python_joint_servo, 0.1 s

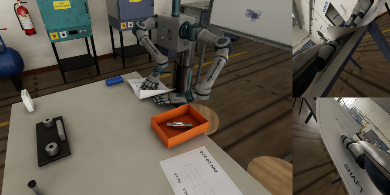R joints 95 -20 63 74 22 67 -105, 505 286 838, 30 4 -95, 85 45 29, 26, tips 55 105 74, 27 142 91, 4 150 97, -17 142 93, -40 120 81. L joints 98 83 54 71 9 -61 -86, 531 465 840, 29 -27 -92, -64 66 -40, 26, tips 56 -104 74, 27 -141 91, 4 -150 97, -17 -142 92, -40 -120 81. Torso joints 773. Camera 1102 1032 1492, -48 -65 -59, -80 60 -2
right.servo_j([1.654, -0.341, 1.093, 1.293, 0.392, 1.176, -1.827])
right.gripper.move(0.026)
right.move_thumb(0.055, 0.105, 0.074)
right.move_index(0.027, 0.142, 0.091)
right.move_middle(0.004, 0.150, 0.097)
right.move_ring(-0.017, 0.142, 0.093)
right.move_little(-0.040, 0.120, 0.081)
left.servo_j([1.705, 1.442, 0.944, 1.233, 0.161, -1.071, -1.506])
left.gripper.move(0.026)
left.move_thumb(0.056, -0.104, 0.074)
left.move_index(0.027, -0.141, 0.091)
left.move_middle(0.004, -0.150, 0.097)
left.move_ring(-0.017, -0.142, 0.092)
left.move_little(-0.040, -0.120, 0.081)
torso.move(0.773)

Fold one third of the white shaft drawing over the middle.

right.servo_j([1.644, -0.347, 1.085, 1.284, 0.390, 1.171, -1.824])
right.move_thumb(0.055, 0.104, 0.074)
right.move_index(0.027, 0.141, 0.091)
right.move_ring(-0.018, 0.141, 0.093)
left.servo_j([1.693, 1.415, 0.943, 1.194, 0.193, -1.112, -1.513])
left.move_middle(0.003, -0.150, 0.097)
left.move_ring(-0.018, -0.143, 0.092)
